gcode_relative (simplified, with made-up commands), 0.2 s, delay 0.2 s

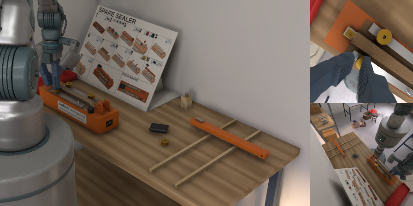R 368 398 94, 0 0 -100, 45 -89 0, 14. Base. Camera -418 -1043 895, 58 67 -47, 77 -64 4

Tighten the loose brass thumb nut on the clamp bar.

G91 G1 X1.1 Y-0.1 Z-0.3 A0.3 B0.3 C-13.4 S13.8
